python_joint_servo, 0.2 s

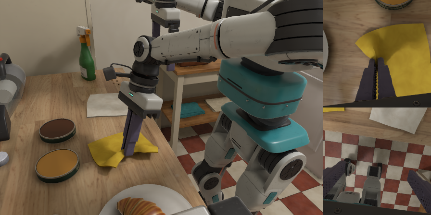R joints 103 36 -77 117 -71 104 -96, 353 -121 1086, 0 0 -100, 0 -100 0, 128. L joints 108 21 -117 94 -92 71 -96, 536 120 943, 27 13 -95, 22 -97 -7, 4. Torso joints 380. Camera 634 583 1358, -32 -79 -52, -94 35 4
right.servo_j([1.799, 0.630, -1.336, 2.036, -1.233, 1.808, -1.671])
right.gripper.move(0.128)
left.servo_j([1.889, 0.374, -2.034, 1.643, -1.602, 1.245, -1.672])
left.gripper.move(0.004)
torso.move(0.380)

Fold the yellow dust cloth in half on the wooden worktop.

right.servo_j([1.799, 0.628, -1.337, 2.034, -1.233, 1.808, -1.670])
left.servo_j([1.901, 0.234, -2.024, 1.513, -1.539, 1.369, -1.712])
left.gripper.move(0.000)
